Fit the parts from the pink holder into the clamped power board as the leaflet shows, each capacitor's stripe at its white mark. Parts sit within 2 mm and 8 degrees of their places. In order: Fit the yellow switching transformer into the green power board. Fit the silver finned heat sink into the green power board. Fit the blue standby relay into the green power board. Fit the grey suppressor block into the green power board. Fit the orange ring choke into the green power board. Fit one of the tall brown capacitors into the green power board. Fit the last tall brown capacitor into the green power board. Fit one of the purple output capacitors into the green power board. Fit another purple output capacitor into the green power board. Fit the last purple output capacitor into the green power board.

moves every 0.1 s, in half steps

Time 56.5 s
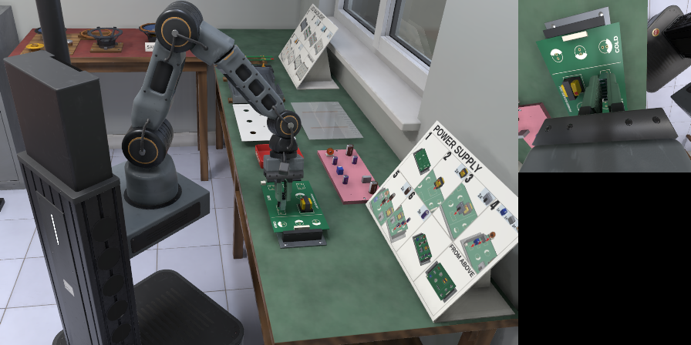C531 R522675499503595468401499489012e458570520

hold
R501500502
hold
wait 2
R502504499
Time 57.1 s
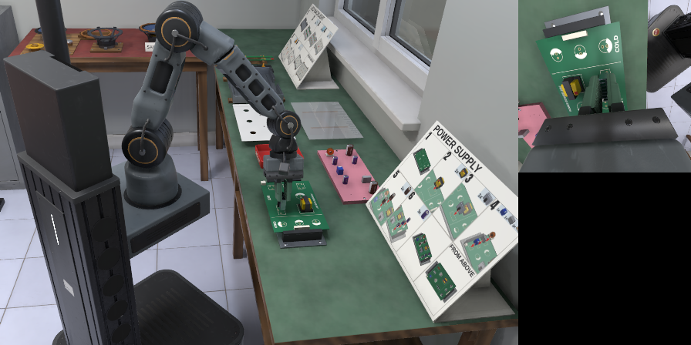C531 R522675499503595468401499489012e458570520

R502510499502498499500
R502512499
R500510500
R501510502
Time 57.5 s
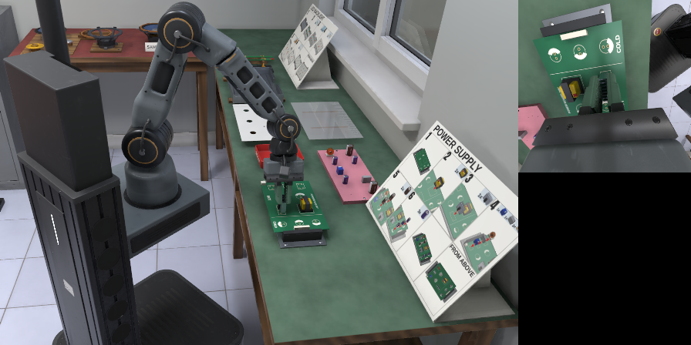C531 R522678499503595469401500489012e460571520

R501510502
R500506500
hold
hold
R500502500500500500515
R500502500500500500508
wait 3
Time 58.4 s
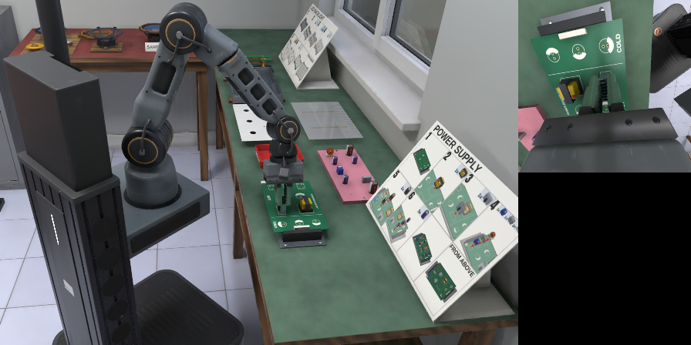C531 R522679499504595469401500489012e460571520

hold
hold
hold
hold
hold
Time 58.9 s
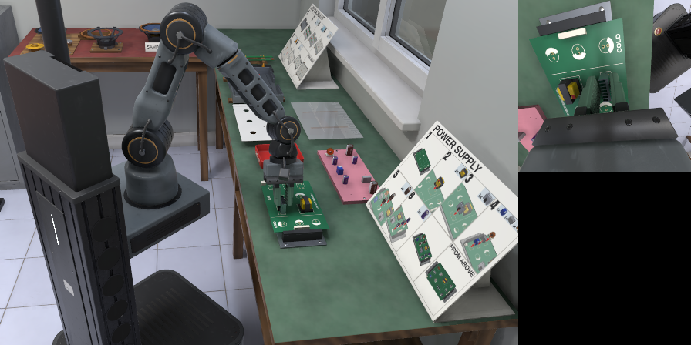C531 R522679499503595469401500489020e461571520

R500490500
R503480501
R511470513
R525466529
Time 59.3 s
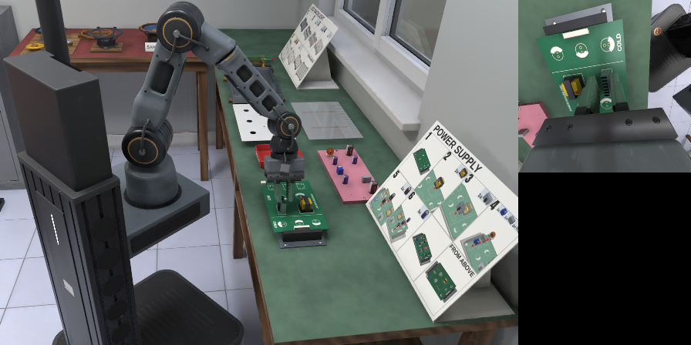C531 R523675500504595469401500489020e459571521

R543476550
R560490568
R572498583
R579498591500502500508
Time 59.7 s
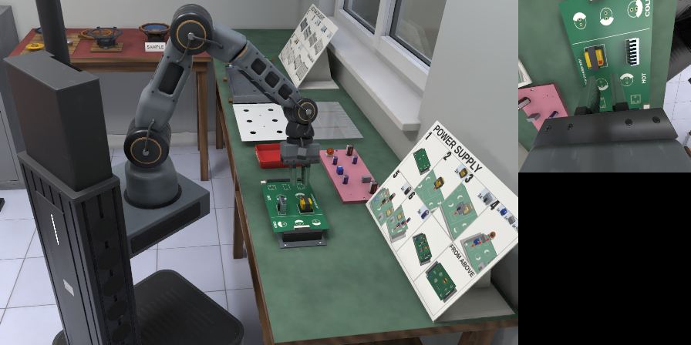C531 R536672514503595469401500489020e466573525

R582500594
R583500596
R582500594
R582500594
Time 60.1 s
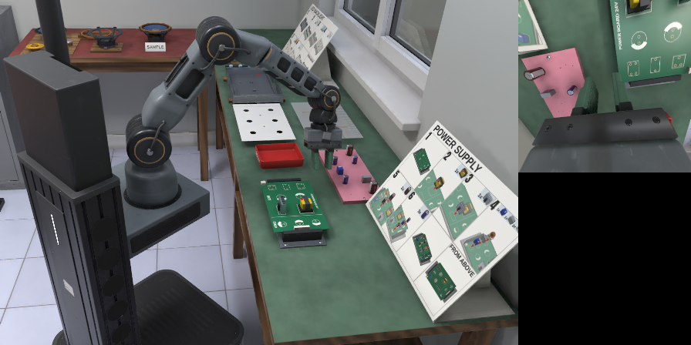C531 R555672534503595468401499490028e481583534

R578504587
R568510578
R553526560
R535540539
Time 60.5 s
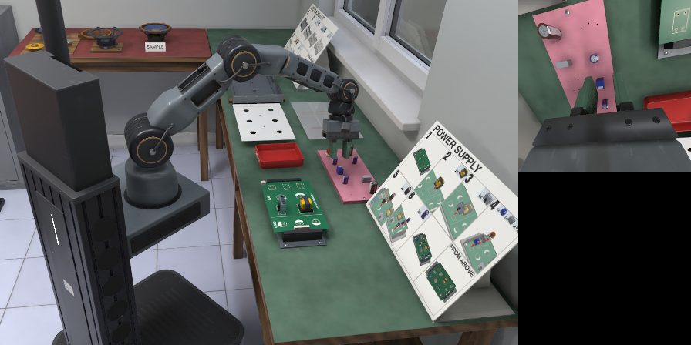C531 R570675551503595468401499490028e492597542

R519536519
R508524504
R502512499
R499506498500500500500
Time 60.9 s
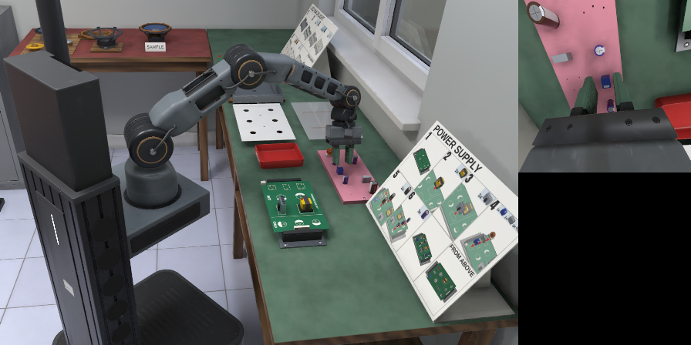C531 R572680553503595468401500489028e495601544

hold
hold
R500508500
R501518502
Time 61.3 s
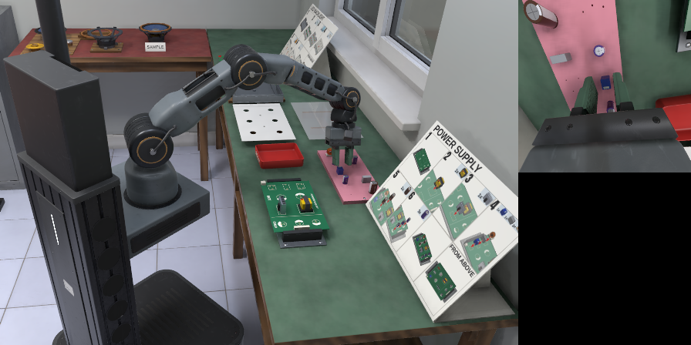C531 R572682553503595468401499489028e496601544

R501524502
R500524500
R500520500
R500514500
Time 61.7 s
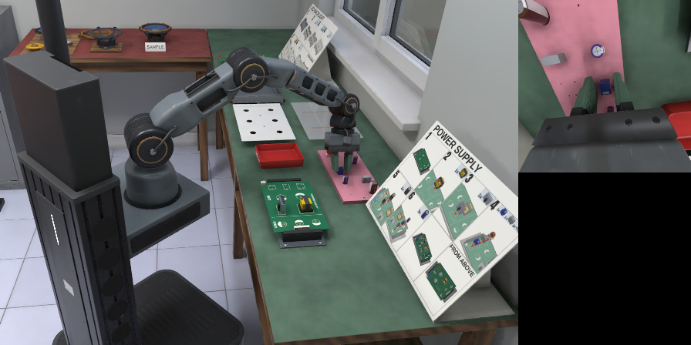C531 R572686553503595468401499489028e497604545

R500508500
hold
hold
R500498500500500500472
hold
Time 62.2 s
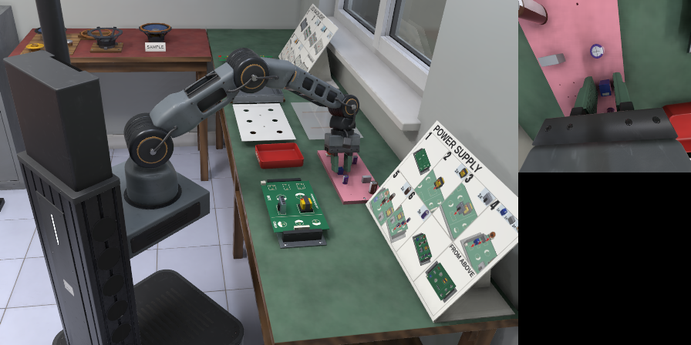C531 R572687553503595468401499489028e497604545

hold
hold
hold
hold
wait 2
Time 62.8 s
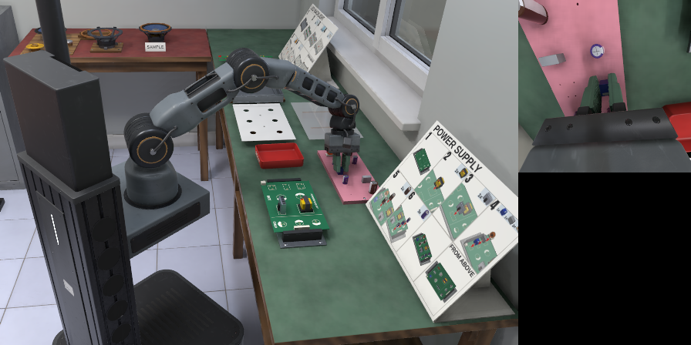C531 R572687553503595468401499489015e497604545

R500490500
R500478500500498500500
R497462497500492500500
R492454494500484500500
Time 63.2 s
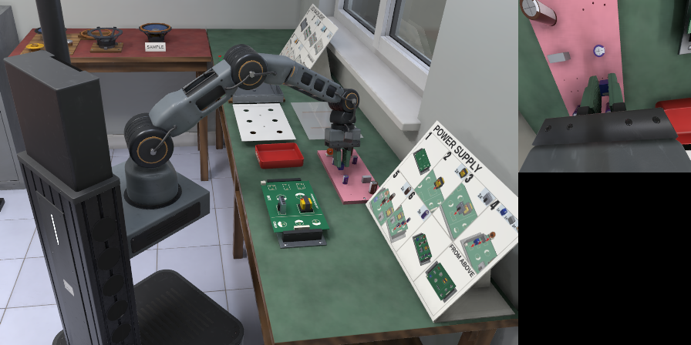C531 R572681553504595468401500485015e496601544

R481458490500470500500
R474474486500454500500
R468488482500442500500
R465496480498436501500
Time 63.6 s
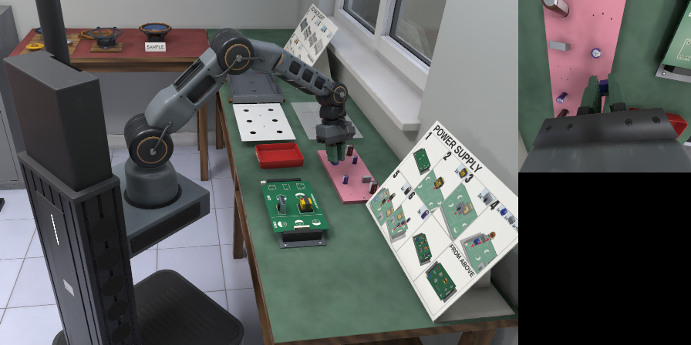C531 R567676550514595471410500456015e487590541

R464500481498432501500
R462500482500430500500
R462500482500430500500
R462500482500432500500
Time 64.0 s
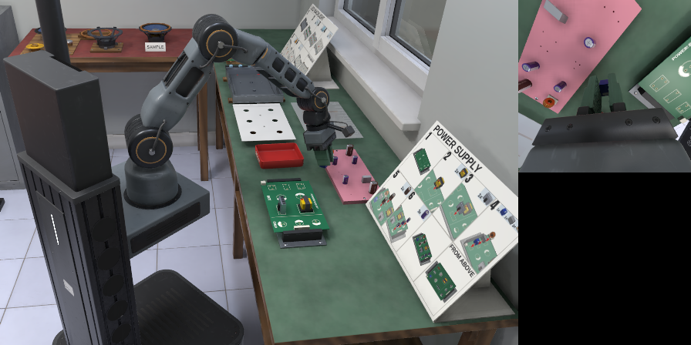C531 R557676546528595484451500413015e477581536

R462500482500432500500
R462500482500430500500
R460500482501430502500
R458500483501430502500
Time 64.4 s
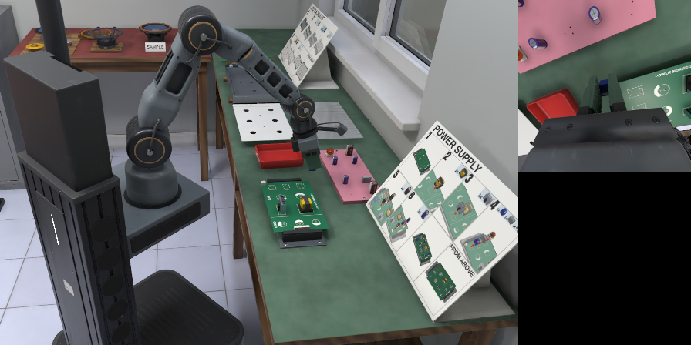C531 R548676542532595501501500400015e468575530

R458500483500430500500
R460500482500430500500
R457502481500428500500
R455500482500428500500
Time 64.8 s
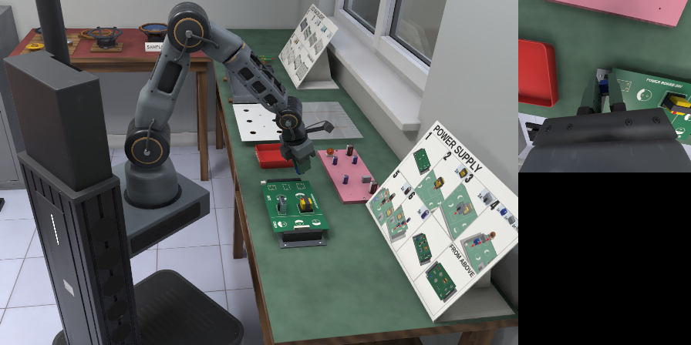C531 R539676538528595517551501414015e462572525

R456500484500430500500
R457500481498430501500
R457500481499428498500
R455500480500428500500
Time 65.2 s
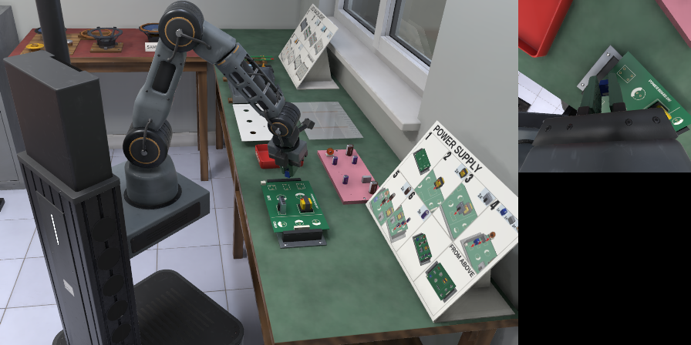C531 R529676534516594529588500452015e459571522

R455502480498430501500
R457502479498432501500
R461500480500438500500
R469502484500450500500
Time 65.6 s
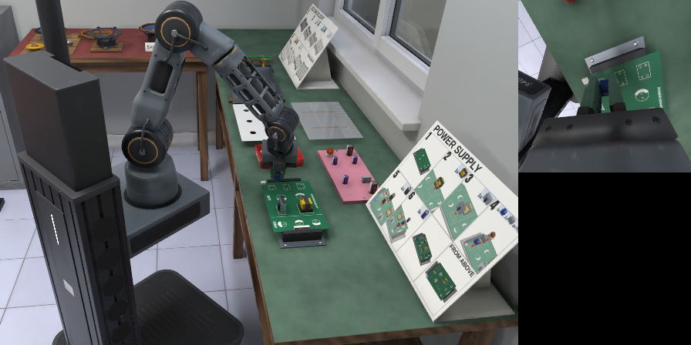C531 R520676530500594533600500498015e458570520

R478510491500466500500
R488516496500482500500
R495512498498492501500
R499506498
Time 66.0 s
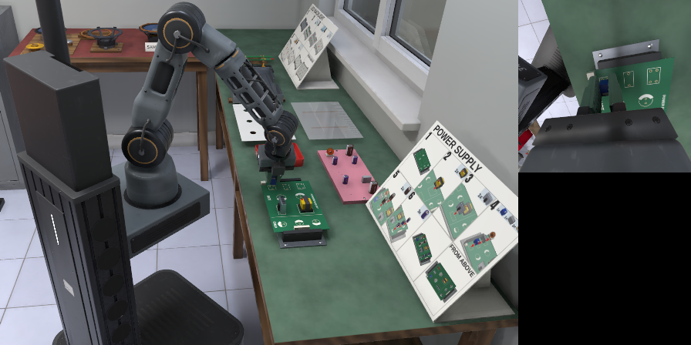C531 R517679529496595532599501511015e459571520

R500502500500500500500
hold
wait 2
R499502498
R499506496
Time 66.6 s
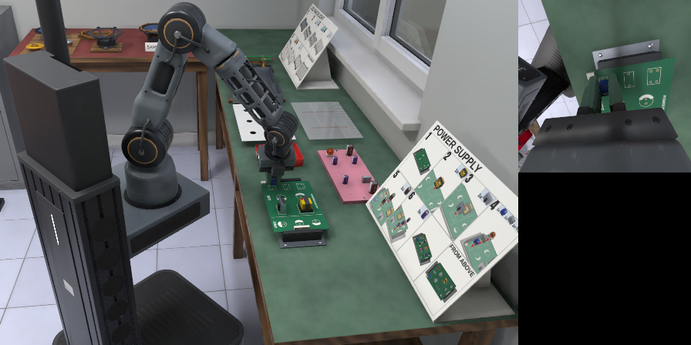C531 R517679529496595532599500511015e460571520

R499508496
R499510498
R500512500
R502512499
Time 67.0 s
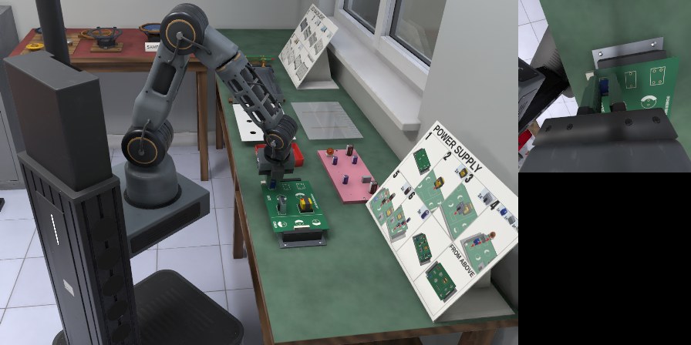C531 R517681529496595532599500511015e461572519

R500510500498500501500
hold
R500500500500500500500
hold
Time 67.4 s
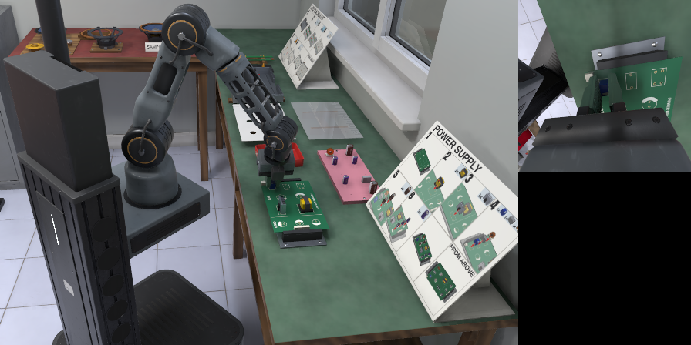C531 R517682529496595532599501511015e462572519

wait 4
R500500500500500500515
R500500500500500500508
hold
hold
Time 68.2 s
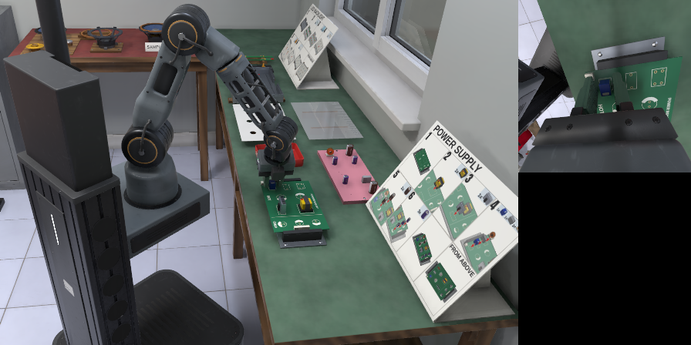C531 R517682529496595532599501511023e462572519

hold
hold
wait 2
R500490500
R502478499
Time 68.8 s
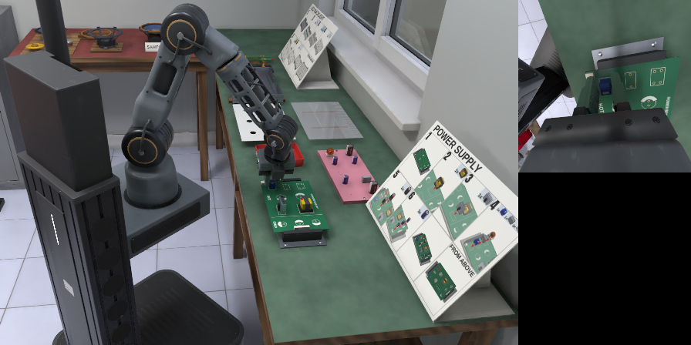C531 R517680529496595532599501511023e461572519

R511464502500506500500
R525456506500516500500
R547464513500530500500
R572476519500544500500
